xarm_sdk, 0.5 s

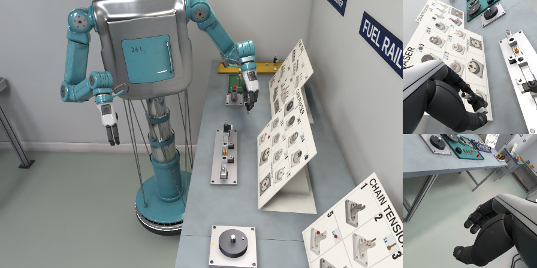R 399 -171 1024, 0 1 -100, 100 0 0, 37, tips 15 21 124, 21 73 125, 4 73 125. L 328 380 1039, -6 -4 -100, -99 -12 6, 21, tips 16 -20 124, 16 -66 125, 7 -45 62. Base. Camera 1397 -3 1704, -80 13 -58, 20 98 -6
right.set_servo_cartesian([399.3, -170.7, 1023.6, 180.0, -0.4, 90.2])
right.set_gripper_position(323)
right.move_thumb(15.4, 21.1, 123.9)
right.move_index(21.0, 72.6, 125.1)
right.move_middle(4.1, 72.6, 125.3)
left.set_servo_cartesian([328.0, 380.2, 1039.3, 176.6, -1.6, -82.8])
left.set_gripper_position(185)
left.move_thumb(15.8, -19.6, 124.3)
left.move_index(15.6, -66.1, 125.3)
left.move_middle(6.7, -44.7, 62.3)
base.move(0.0, 0.0, 0.0)

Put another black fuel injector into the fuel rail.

right.set_servo_cartesian([398.7, -169.9, 1023.7, 180.0, -0.3, 90.1])
right.set_gripper_position(326)
right.move_thumb(15.5, 20.8, 123.9)
right.move_index(21.0, 72.7, 125.1)
right.move_middle(4.1, 72.8, 125.3)
left.set_servo_cartesian([331.0, 376.6, 1039.4, 176.7, -1.7, -86.8])
left.set_gripper_position(48)
left.move_thumb(17.3, -39.3, 120.1)
left.move_index(18.2, -47.2, 119.4)
left.move_middle(6.8, -44.8, 62.4)
base.move(1.9, -5.1, -1.6)
